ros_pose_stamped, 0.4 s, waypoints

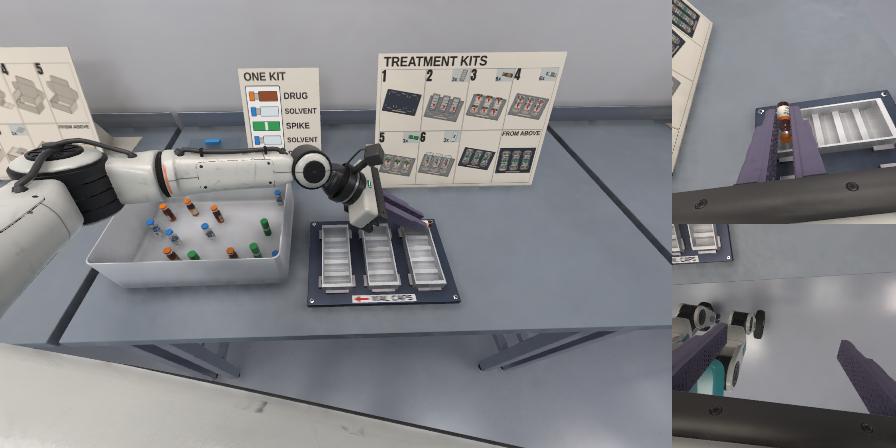R 290 -329 322, 0 0 -100, 0 -100 0, 128. L 507 -94 63, 17 -80 -58, -98 -20 0, 14. Base. Head 10 52. Camera 144 13 488, 60 11 -79, 17 -98 0
right_pose: {position: {x: 0.2898, y: -0.3291, z: 0.3222}, orientation: {x: -1.000, y: 0.000, z: 0.000, w: 0.000}}
right_gripper: {position: 0.1280}
left_pose: {position: {x: 0.5068, y: -0.0938, z: 0.0632}, orientation: {x: 0.688, y: -0.561, z: 0.358, w: 0.290}}
left_gripper: {position: 0.0144}
base: {forward: 0.0000, left: 0.0000, turn_left: 0.000}
head: {pan: 0.175, tilt: 0.910}

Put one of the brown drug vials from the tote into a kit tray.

right_pose: {position: {x: 0.2905, y: -0.3295, z: 0.3215}, orientation: {x: -1.000, y: 0.000, z: 0.000, w: 0.000}}
left_pose: {position: {x: 0.5068, y: -0.0938, z: 0.0552}, orientation: {x: 0.689, y: -0.560, z: 0.358, w: 0.288}}
left_gripper: {position: 0.0066}
base: {forward: 0.0001, left: -0.0001, turn_left: -0.001}
head: {pan: 0.178, tilt: 0.910}
